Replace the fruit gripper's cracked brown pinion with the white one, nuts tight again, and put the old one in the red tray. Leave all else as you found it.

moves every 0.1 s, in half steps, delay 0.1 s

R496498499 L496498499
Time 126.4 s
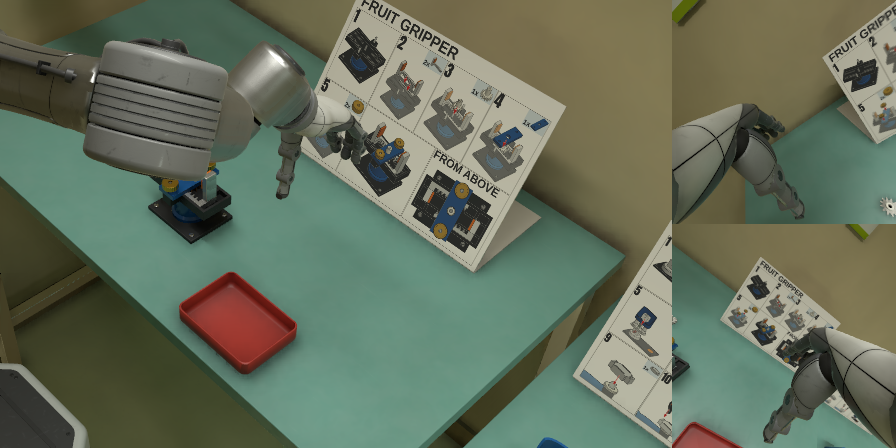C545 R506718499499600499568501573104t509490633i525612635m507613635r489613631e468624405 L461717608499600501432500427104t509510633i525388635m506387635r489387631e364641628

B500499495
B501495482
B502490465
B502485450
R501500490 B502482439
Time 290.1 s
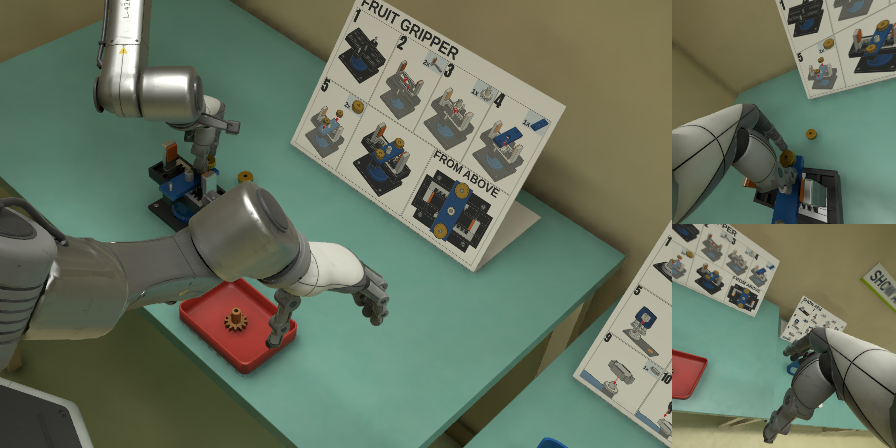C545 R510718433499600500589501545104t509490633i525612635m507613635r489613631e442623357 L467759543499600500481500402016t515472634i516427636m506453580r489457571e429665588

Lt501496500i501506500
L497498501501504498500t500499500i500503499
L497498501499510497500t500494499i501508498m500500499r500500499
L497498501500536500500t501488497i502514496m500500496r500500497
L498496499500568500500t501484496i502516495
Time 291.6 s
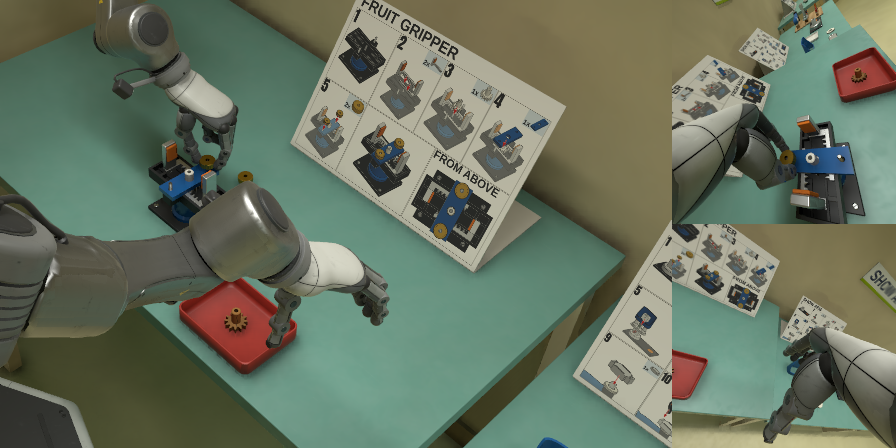C545 R510718433499600500589501545104t509490633i525612635m507613635r489613631e442623357 L465759542501600502409500542010t516468634i517432636m507452570r489455562e412649612

L497498501497588501500t502485495i502517494r500498499
L497498501497590501500t502485495m500499499
L497498501497596501500t502484496e514528488
L497500501499602502500t502484496
L497498501499608502500
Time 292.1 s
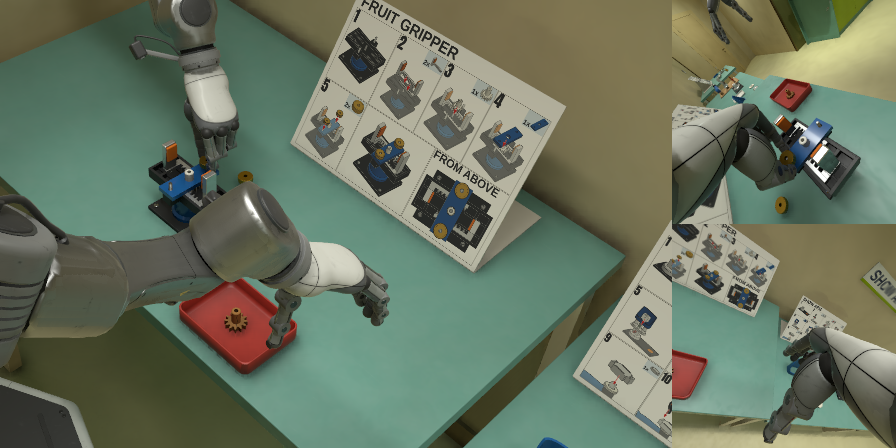C545 R510718433499600500589501545104t509490633i525612635m507613635r489613631e442623357 L465759543502600501472500596010t516468634i517432636m507451568r489453560e413653611

L497498501499608504500
L499498502501608503500
L499498502501608503500t502485496i503517495
L497498501501608503500t502485496
L498498499502608501500t502485496
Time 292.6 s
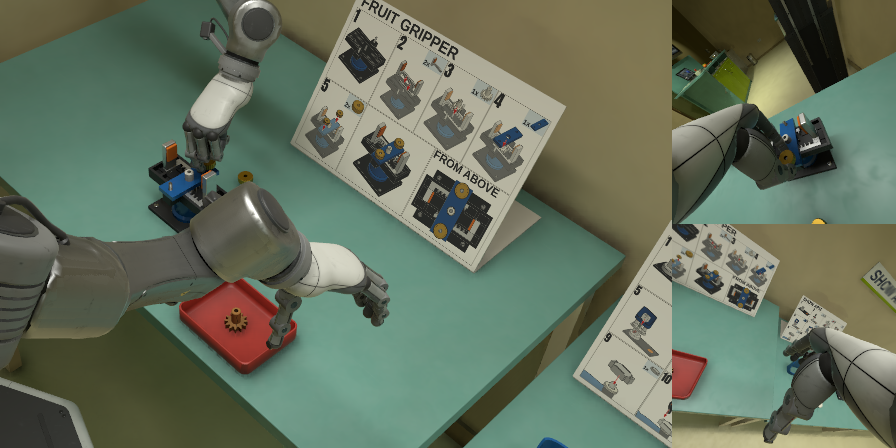C545 R510719432499600500589501545104t509490633i525612635m507613635r489613631e442623357 L465759544501600498566500575010t516467634i517432636m507451567r489453560e428657592

L498500499502610501500t502485495
L497498501502604501500t501485495
L497498501504580501500t501485495
L498498499504552501500t502484496
L497498501502538501500e508508475
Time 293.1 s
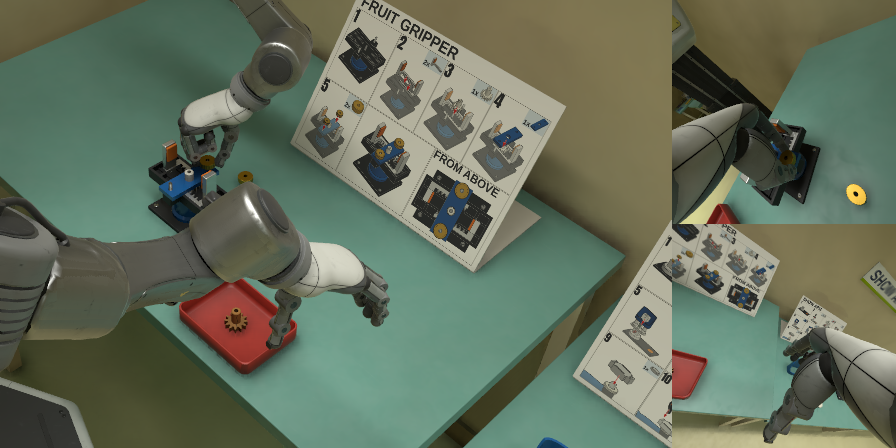C545 R510719432499600500589501545104t509490633i525612635m507613635r489613631e442623357 L466759544499600498600501499010t516468634i517432636m507451567r489453560e436656574

L497498501501536498500e504512487
L497498501501536498500
L498500499502540501500
L498498499502566501500e509496471
L498498499501590498500
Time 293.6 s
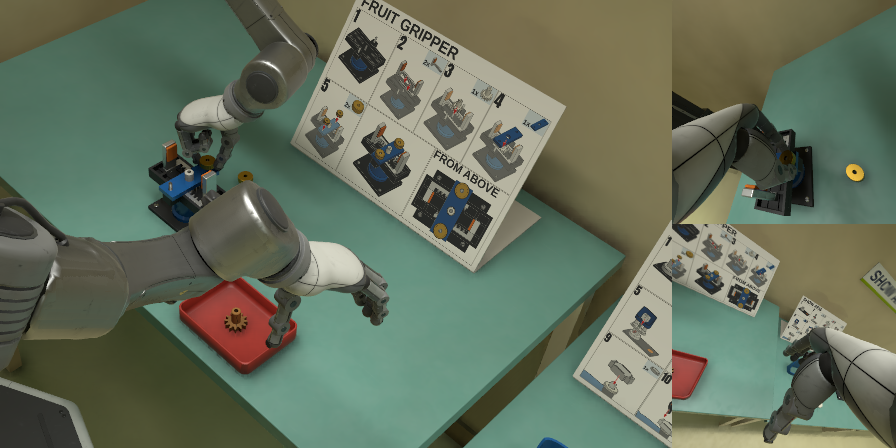C545 R510718433499600500589501545104t509490633i525612635m507613635r489613631e442623357 L466759544499600499593501462010t515468634i517432636m507451567r489453560e438656570

L497498501501596498500
L497496501500584500500e508470475
L497498501502552501500
L497498501
L497498501500502500500
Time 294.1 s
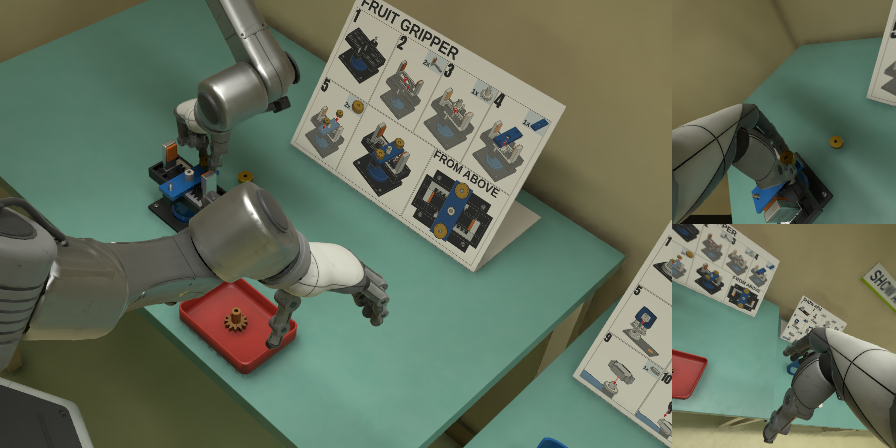C545 R510718432499600500589501545104t509490633i525612635m507613635r489613631e442623357 L467759544499600500549501413010t515468634i517432636m507451567r489453560e439649566

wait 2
Lt502488496i502513496
Lt500496499i500504499
L498498499500498500500t500501500i500499500
L498498499500492500500
L498494499501464498500t500501500i500499500
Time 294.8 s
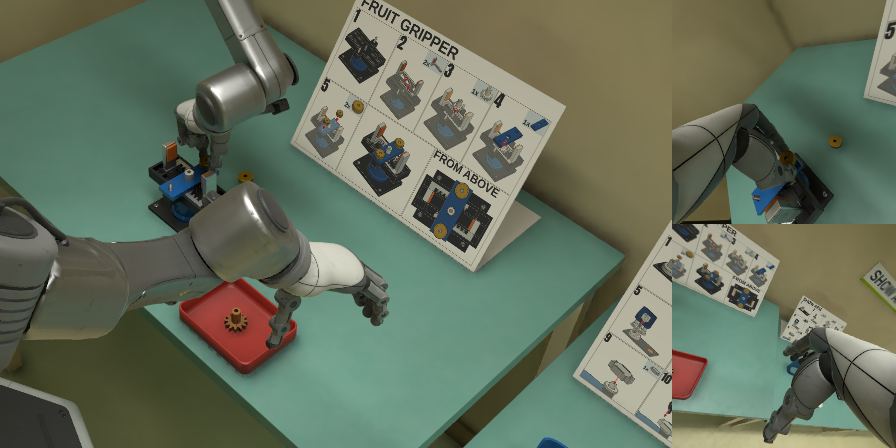C545 R510718433499600500589501545104t509490633i525612635m507613635r489613631e442623357 L467759543498600500550501413013t515469634i517430636m507451567r489453560e439650566

L497490501501432498500t500501500
L497488501498406499500t500503500i500498500
L497488501498392499500t500504500i500496499m500501503r500501503
L497494503498388499500t500502500m500501505r500501505
L497498503498386499500i499498500m500501506r500501506
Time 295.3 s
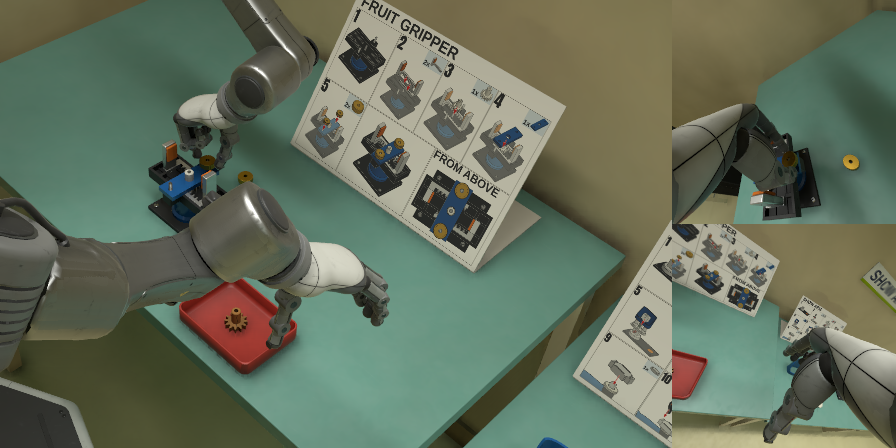C545 R510718433499600500589501545104t509490633i525612635m507613635r489613631e442623357 L467756544500600500596500471017t515473634i517427636m507452569r489454562e436659576

L497498503498386499500m500500507r500501506
L497498503498386499500i500501500m500499505r500501505
L495498503498386499500m500499504r500502504
L496498501498386499500
L496498501496386499500m500500502
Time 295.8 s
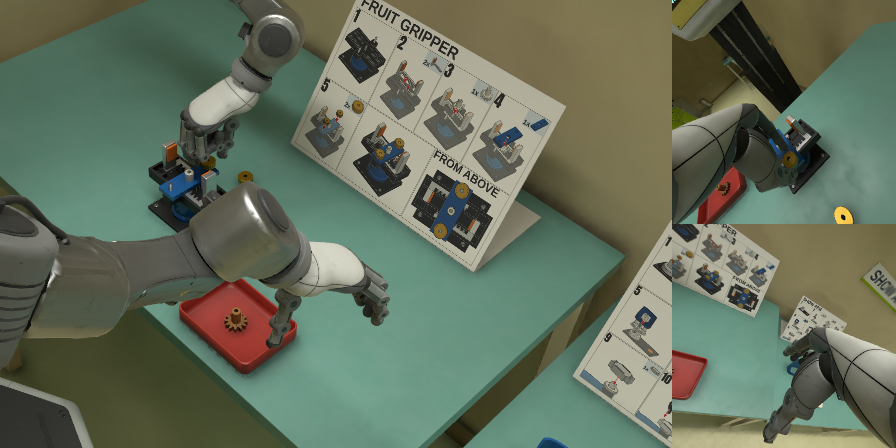C545 R510718433499600500589501545104t509490633i525612635m507613635r489613631e442623357 L465756544500600500572500569018t515473634i517426636m507452577r489456570e423664598

L496498501497386497500r500500501e431492585
L496498501499386497500
L496498501499388497500m500501501
L496498501497390497500m500501501
L496496499497394497500m500501501
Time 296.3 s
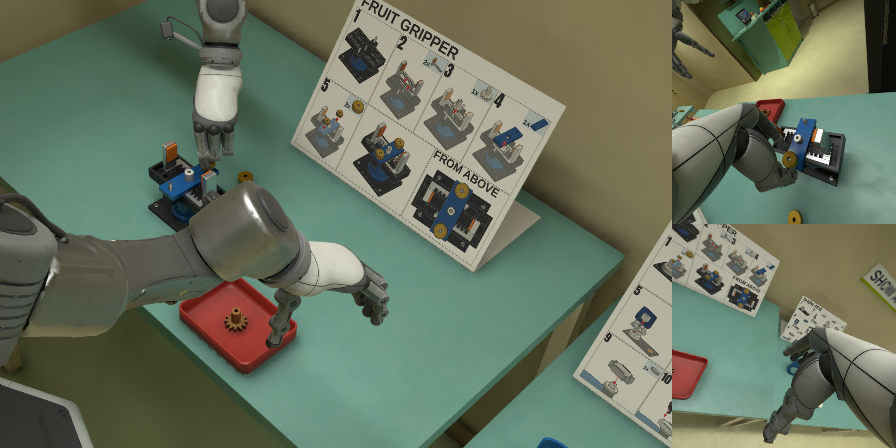C545 R510718433499600500589501545104t509490633i525612635m507613635r489613631e442623357 L465757543500600501476499597017t515473634i517426635m507452579r489456571e409656615

L495496496499406497500m500500501
L495496496499416497500
L496496499501422496500
L497496501501422496500e543458445
L497496503501420496500e524498470
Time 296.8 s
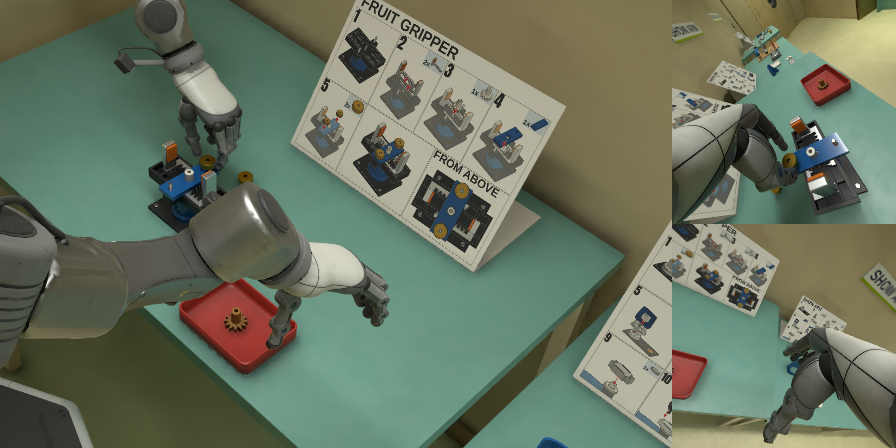C545 R510719432499600500589501545104t509490633i525612635m507613635r489613631e442623357 L466756542500600500412500548017t515473634i517426635m507453580r489456571e419637603

L494500506503416499500e511534493
L492500504504410499500e502572507
L493500502504404501500e503590503
L491500501504396501500
L494500498504392499500e537560449
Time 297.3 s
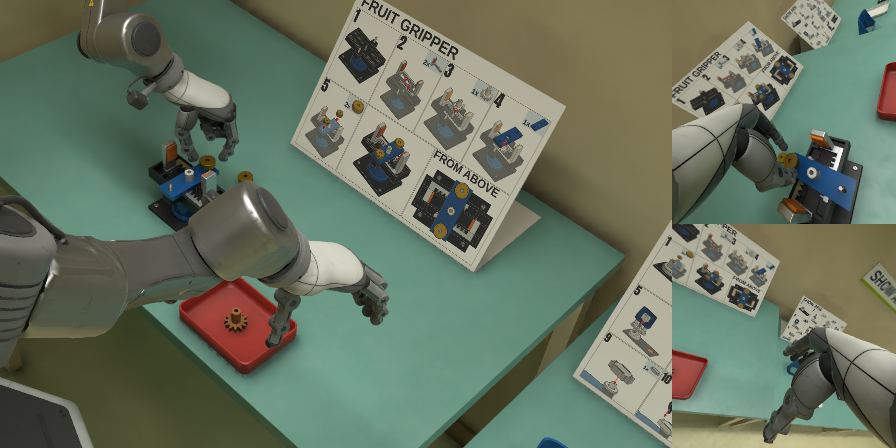C545 R510718433499600500589501545104t509490633i525612635m507613635r489613631e442623357 L466756542499600499406499467017t515473634i517426635m507453580r489456571e421653602

L495502496504394499500
L494504498504400501500e533550443
L494508500504410501500
L496510501504424501500
L496508499504454501500e511528472
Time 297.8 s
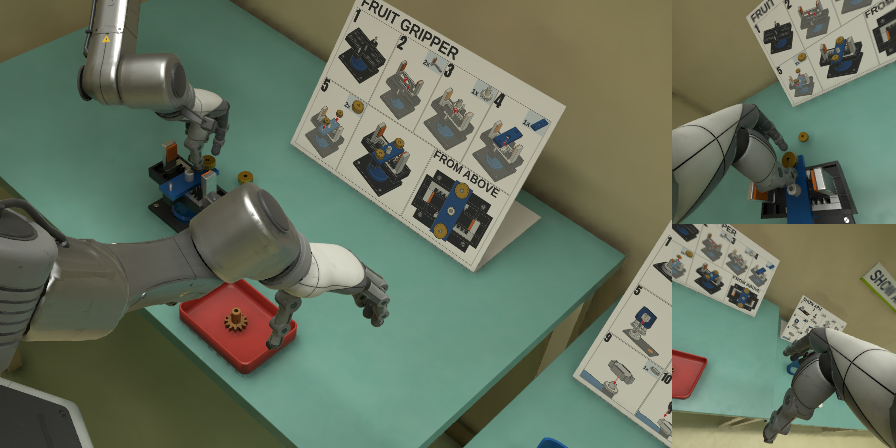C545 R510719432499600500589501545104t509490633i525612635m507613635r489613631e442623357 L467758543499600499469499405017t515473634i517426635m507453580r489456571e428666590

Le511504480
hold
hold
Lt500498500i499502500
L497500501500502500500t501495500i500505500
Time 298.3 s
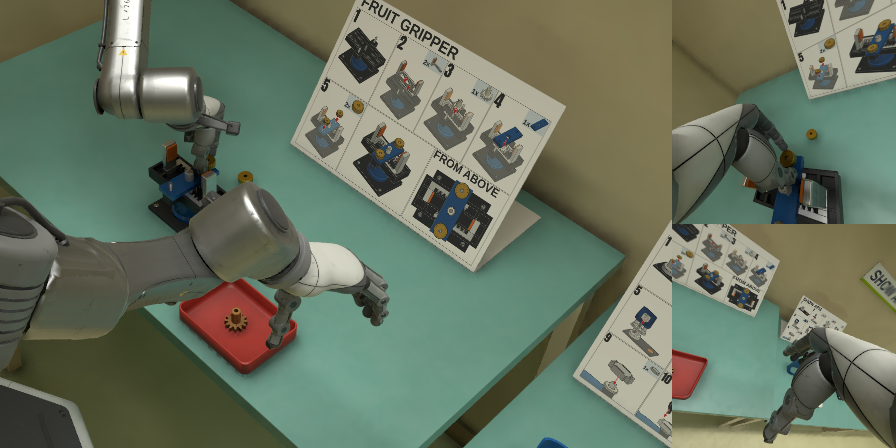C545 R510718432499600500589501545104t509490633i525612635m507613635r489613631e442623357 L467759543499600500481500402017t515473634i517426635m507453580r489456571e429667588

L498500499500504500500t501495500i500505500
L498500499t501495500i500506500
L497498501500502500500t500499500i500501500
L497500501500508500500t500494498i501507498m500500499r500500499
L497500501500536500500t501488496i502512496m500500496r500500497
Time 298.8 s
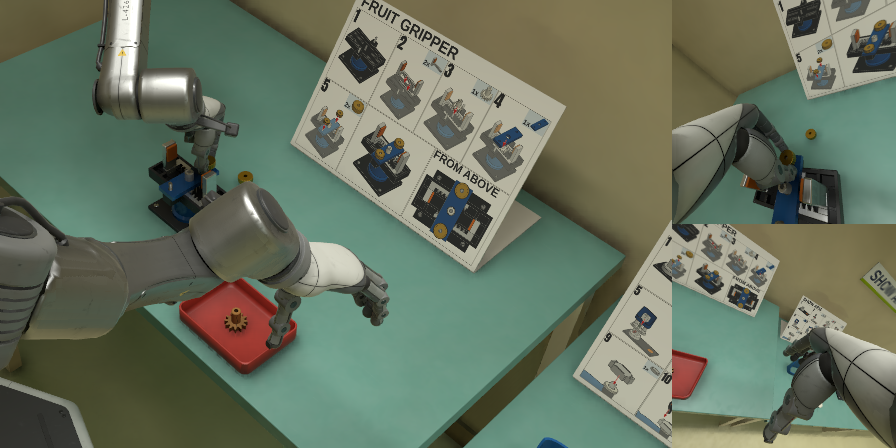C545 R510718432499600500589501545104t509490633i525612635m507613635r489613631e442623357 L467759543499600501479500402012t515469635i516430636m507453580r489456571e429667588

L497498501500568500500t501484495i502516495
L497498501499592497500t501485496m500500497r500500497e484456537
L497498501499602497500t501485496m500500497r500500497
L498496499498606499500t501485496m500500497r500500497e468452553
L498496499498604499500t501485496m500500497r500500497
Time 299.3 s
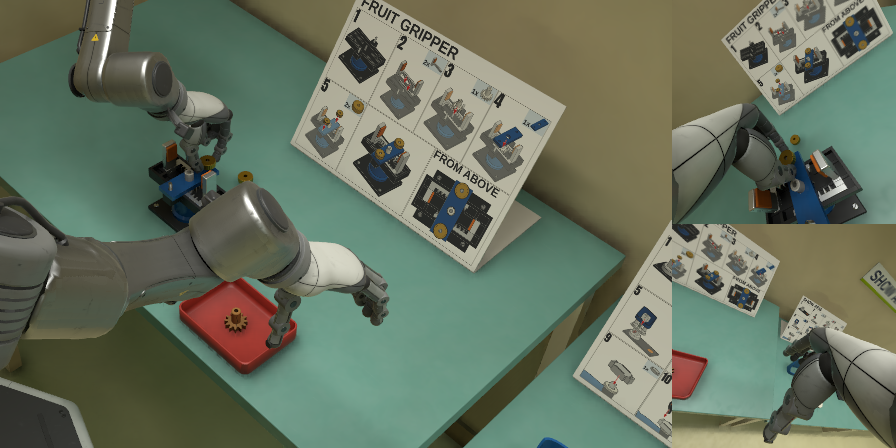C545 R510718433499600500589501545104t509490633i525612635m507613635r489613631e442623357 L466759542500600502420501441010t516468634i516432635m507452575r489456567e424656598

L498496499498602499500t501485496m500500497r500499497e459464554
L496498501497598501500t501484496m500500497r500499497e449482559
L496496501497594501500t501484496m500500497r500499497
L497496501496592499500t501485495m500500497r500499497
L497496501496590499500t501485495m500499497
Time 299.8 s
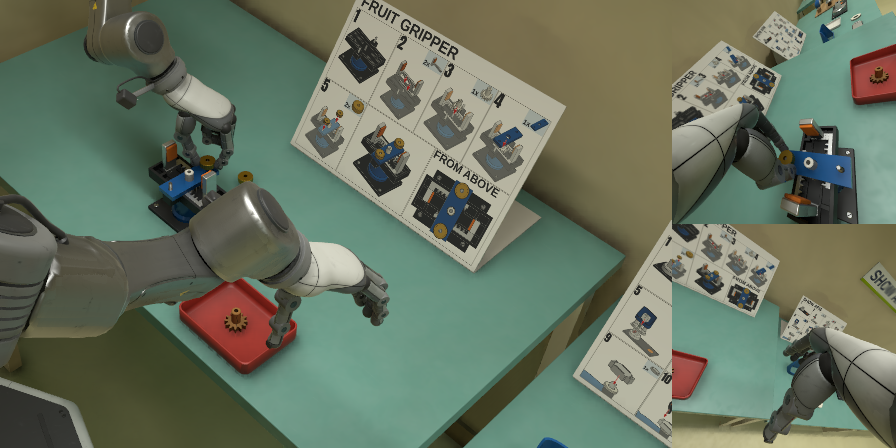C545 R510718433499600500589501545104t509490633i525612635m507613635r489613631e442623357 L465759542500600502404500527010t516468634i516432635m507452570r489455562e413650611

L499496502497590501500t501485495r500499499
L499496502497592501500t501485496r500499499
L499496502497594501500t501485496
L499498502497598501500t501484496e516526484
L499498502497602501500t501484496
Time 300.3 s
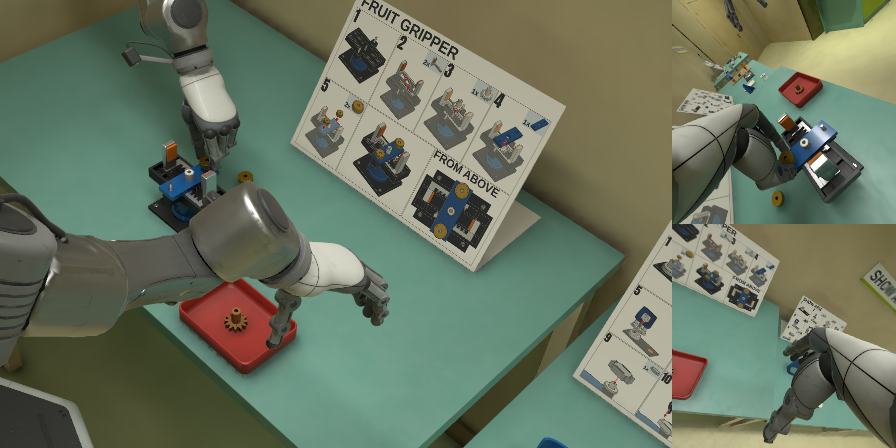C545 R510718433499600500589501545104t509490633i525612635m507613635r489613631e442623358 L465759542502600501457500590011t515468634i516432635m507451568r489454560e412652612

L501496503499606502500t501484496
L501496503499608502500t500485495
L500498500500608500500t500485495
L501498498502606501500t500486496
L503498499502608501500t500486496
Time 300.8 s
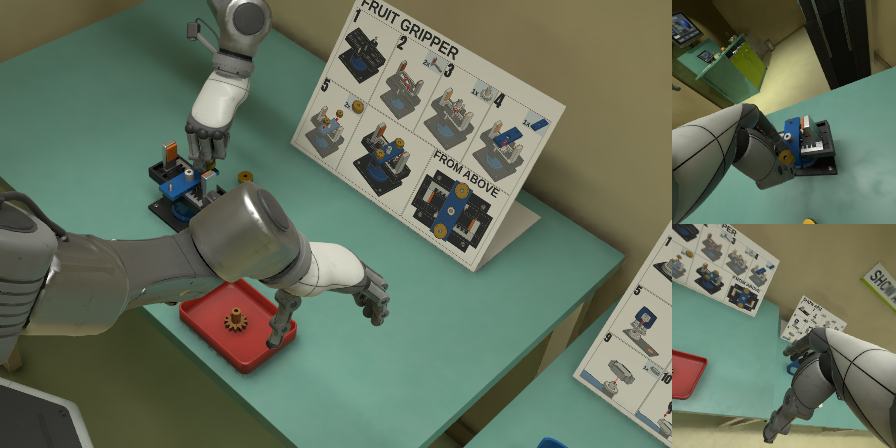C545 R510719433499600500589501545104t509490633i525612635m507613635r489613631e442623358 L465759544502600498551500586010t516467634i516431635m507451568r489454560e425657596

L503498499502608501500t500486496i503515495
L500498500502608501500t500486496
L498498499504608501500t500486496
L498496499504608501500t500486496e528498425
L498496499502608501500t500486496e521502442
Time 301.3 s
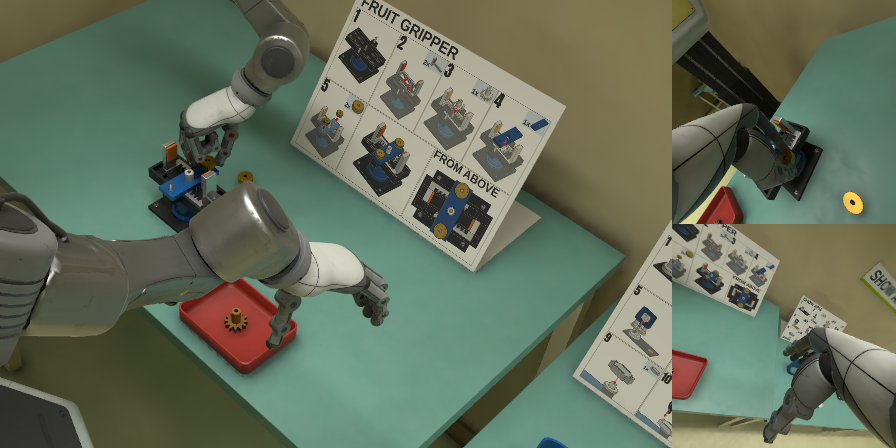C545 R510719432499600500589501545104t509490633i525612635m507613635r489613631e442623358 L466759544500600498600500504010t516467634i517432635m507451568r489454560e436657575

L498498499503608499500t500485496e515492454
L498498499503606499500t500486496
L498498499503600499500t500485496
L496498499502584501500t500485496e507482477
L498498499502550501500t500485496
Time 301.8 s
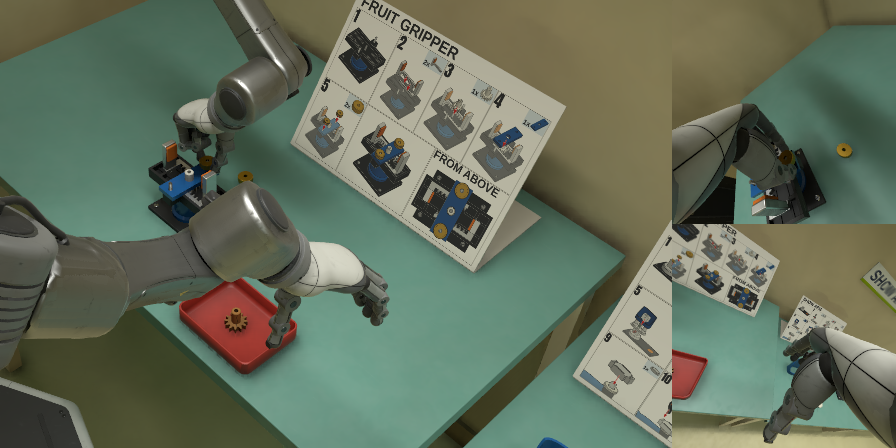C545 R510718432499600500589501545104t509490633i525612635m507613635r489613631e442623357 L467759544499600499561500421010t516468634i517432635m507451568r489454560e439651567

L498498499500518500500t500485496
Lt500485496
Lt500485496
Lt500489497i501511497
Lt500496499i500504499
L497498501501498498500t500501500i501500500
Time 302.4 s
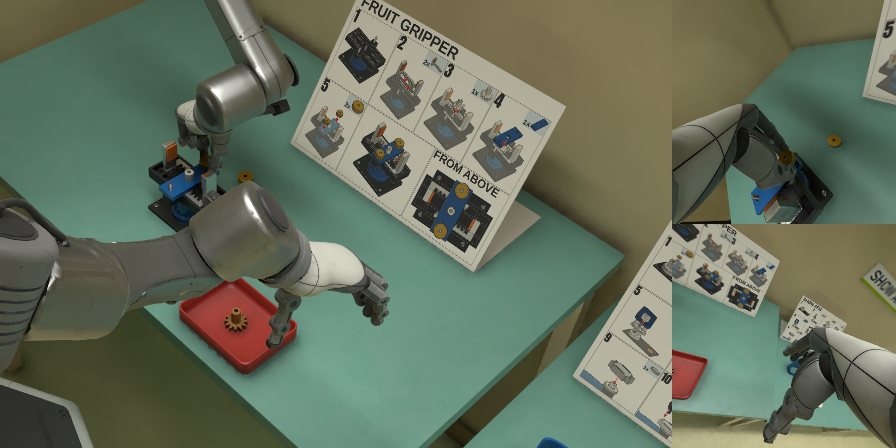C545 R510718433499600500589501545104t509490633i525612635m507613635r489613631e442624357 L467759543498600499549500413010t516468634i517431635m507451568r489454560e439651567

Li501500500
L496496501500492500500t500501500i500499500
L496492501500462500500t500501500
L497490501500428500500t500502500i500498500
L497488503500402500500
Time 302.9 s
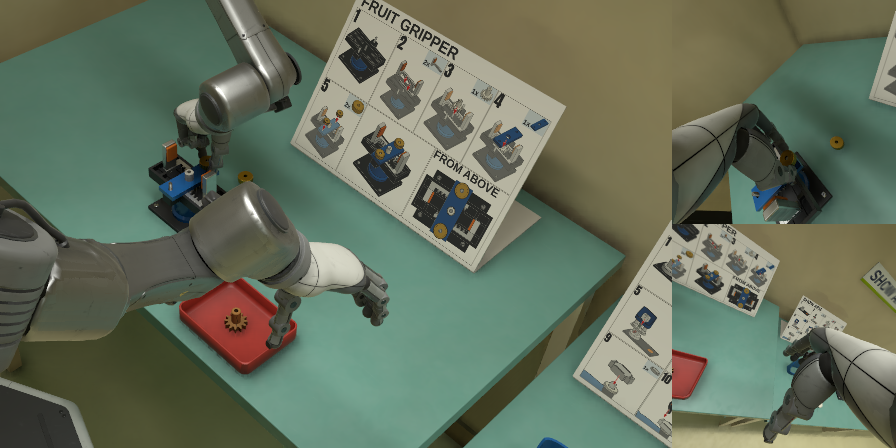C545 R510718432499600500589501545104t509490633i525612635m507613635r489613631e442624357 L467758543499600500565501424014t515470634i517429636m507451568r489454560e438654569

L497490503498388499500
L497494503498384499500t500501500i500499500m500501504r500501504
L497498503498384499500i499499500m500502507r500503506
L497500501498382499500m500502508r500503507
L497498501498382499500m499500507r500501506
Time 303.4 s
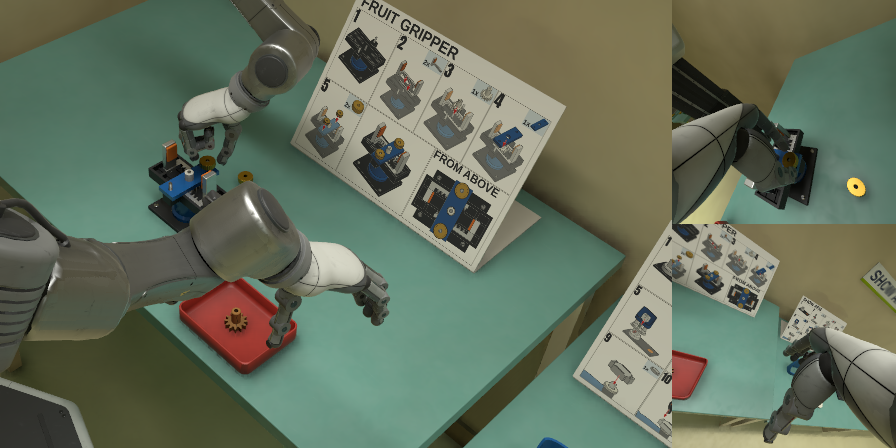C545 R510718433499600500589501545104t509490633i525612635m507613635r489613631e442623357 L466757544500600500599500517016t515472634i517427636m507453573r489456565e431664585

L497498503498382499500m499500502r500500505e443514591
L497498503498382499500m500500502
L497498501497382497500m500500502r500500502
L496498501497380497500
L496498501497380497500m500499502
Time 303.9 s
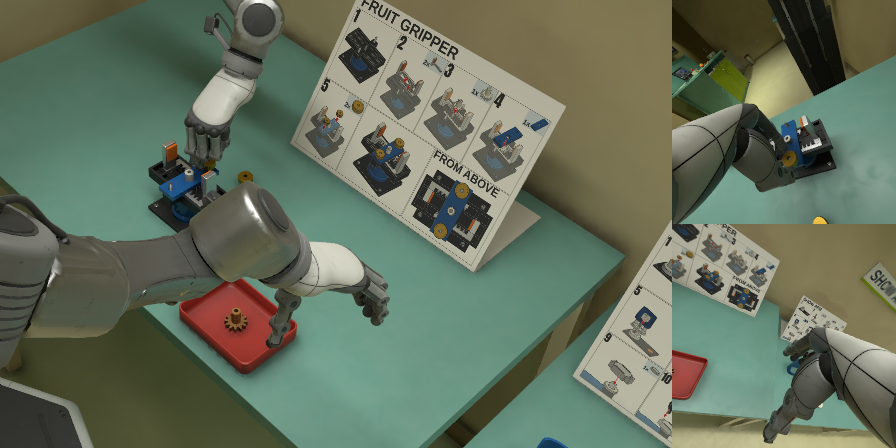C545 R510718433499600500589501545104t509490633i525612635m507613635r489613631e442623357 L465757544501600501531499595016t515472634i517427636m507454578r489456571e414664609

L496498501499384497500
L496496501499392497500
L497496497497402497500
L497498495497412497500
L497498497499422497500e559410435
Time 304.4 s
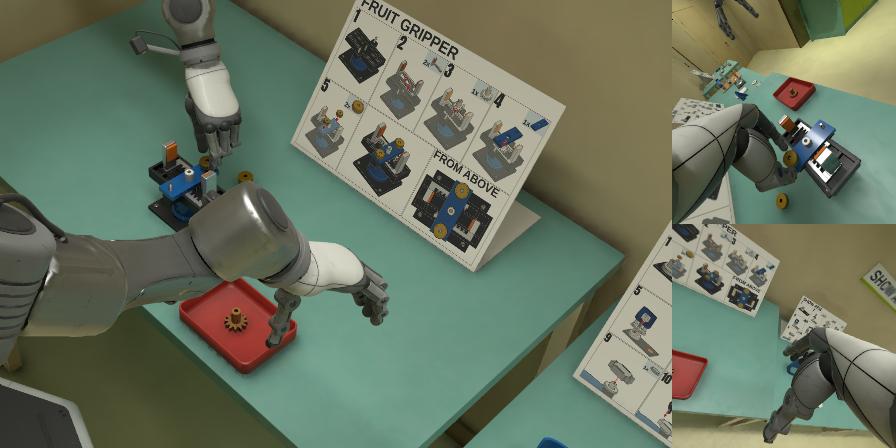C545 R510718433499600500589501545104t509490633i525612635m507613635r489613631e442623357 L465757543500600501437499578016t515472634i517427636m507453580r489456571e413646611

L497496501501426498500e553432433
L497496503501424496500e537468451
L495496503503422497500e524500470
L492498504503418499500e511534493
L493500502504410499500e502574507
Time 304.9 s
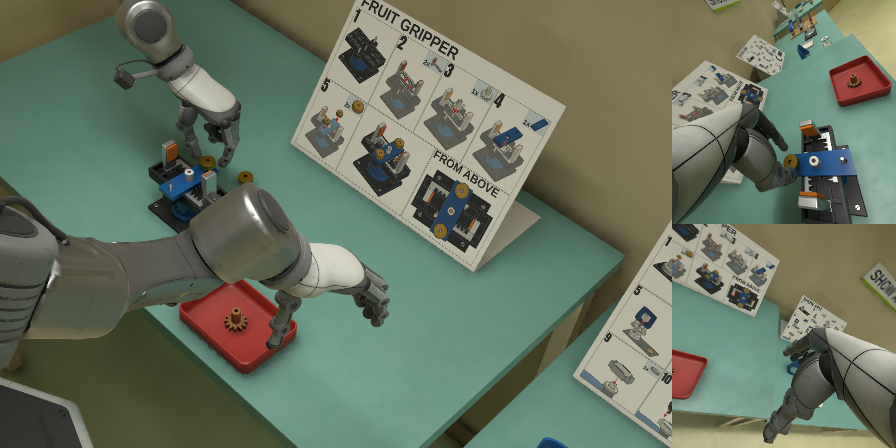C545 R510718433499600500589501545104t509490633i525612635m507613635r489613631e442623357 L466756542500600499401500517016t515472634i517427636m507453580r489456571e421640602

L493502502504402499500
L493502502504394501500
L495500496504388501500
L495502496504394501500e539552439
L494504498504406499500
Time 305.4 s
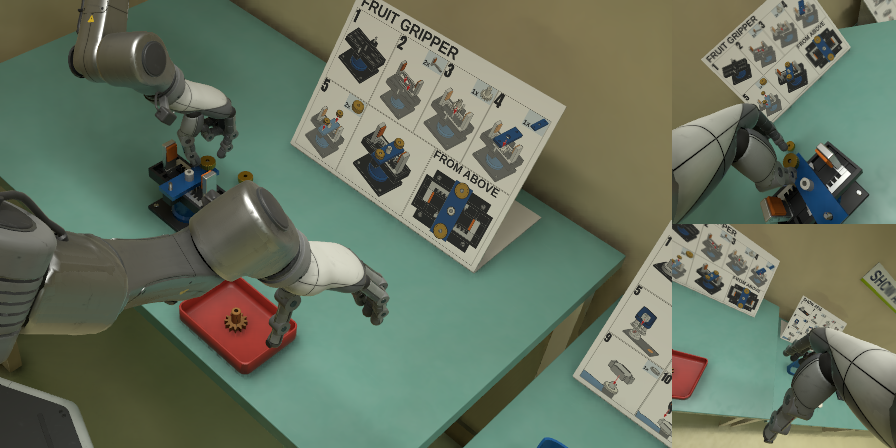C545 R510718432499600500589501545104t509490633i525612635m507613635r489613631e442623358 L467757542499600499429498429016t515472634i517427636m507453580r489456571e427657594

L494508498504416499500e524544451
L494512500504430501500
L496506499504458501500
L498500499502484501500
hold
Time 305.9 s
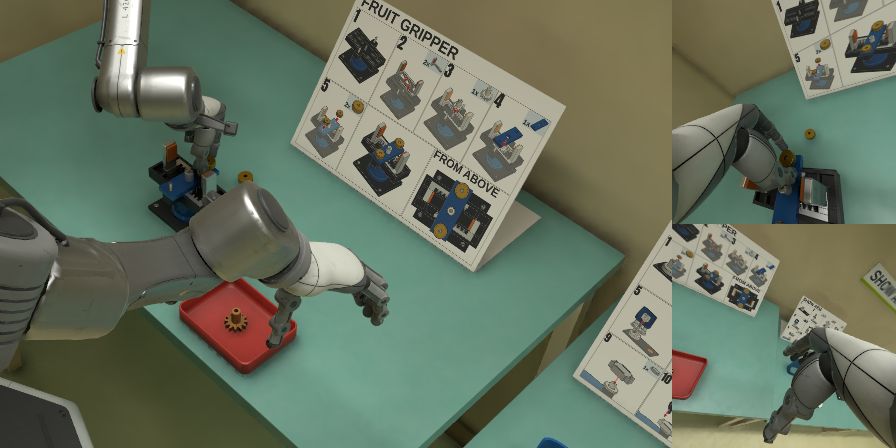C545 R510718433499600500589501545104t509490633i525612635m507613635r489613631e442623357 L467759543499600500481500402016t515472634i517427636m507453580r489456571e430665587

hold
L496500501500502500500t500498500i499502500
L497500501500504500500t501495500i500505500
Li500505500
L497496501500502500500t501496500i501506500
